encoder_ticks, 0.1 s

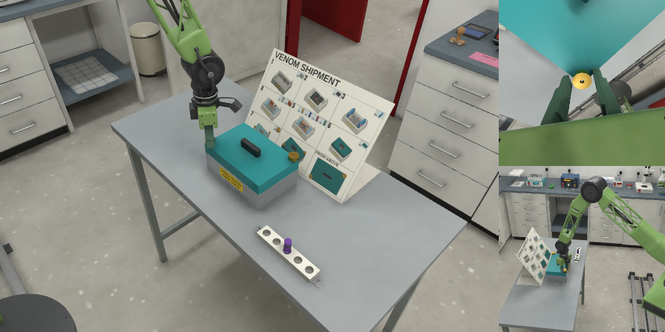R joints -15 50 109 -1 21 -162, 799 196 109, 0 -1 -100, -3 -100 1, 37. Torso joints 816. Base. Camera 765 -669 818, 12 72 -68, 98 -17 -1
1877,2616,3290,2036,2289,202,37,816,0,0,2048

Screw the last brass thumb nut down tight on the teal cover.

1877,2617,3290,2036,2289,173,37,816,0,0,2048
